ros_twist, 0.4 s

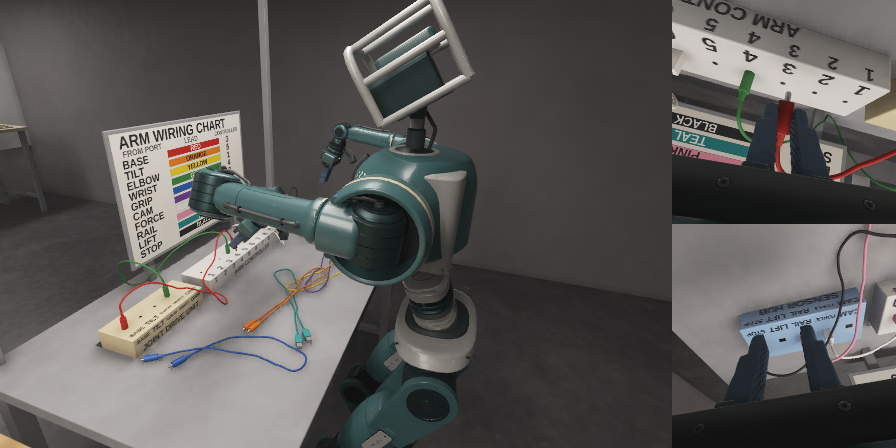R 446 -581 193, 34 0 -94, 0 100 0, 30. L 528 -73 122, 68 -2 -73, -3 100 -6, 13. Base. Camera -63 753 598, 30 -87 -39, -94 -33 3

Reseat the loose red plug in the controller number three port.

right_twist: {linear: {x: 0.000, y: 0.000, z: 0.000}, angular: {x: 0.00, y: 0.00, z: 0.00}}
right_gripper: {position: 0.030}
left_twist: {linear: {x: 0.065, y: -0.011, z: -0.032}, angular: {x: 0.11, y: -0.32, z: -0.05}}
left_gripper: {position: 0.000}
cmd_vel: {linear: {x: 0.000, y: 0.000}, angular: {z: 0.000}}
